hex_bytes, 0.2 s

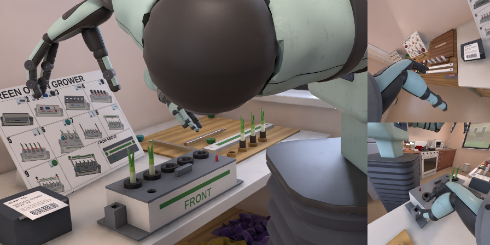R 22 289 1089, 65 74 -18, -26 -1 -97, 13, tips 13 21 104, 13 57 105, 6 36 62. L -146 86 561, 0 100 0, 100 0 3, 81, tips 13 10 103, 18 -89 104, 3 -90 105. Base. Camera 421, -1 25 97, 100 5 0

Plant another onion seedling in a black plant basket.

8A05BD8B38BE7F773AD6F800800800800800800800800800800800800800800800000800800800800800800800800800800800800
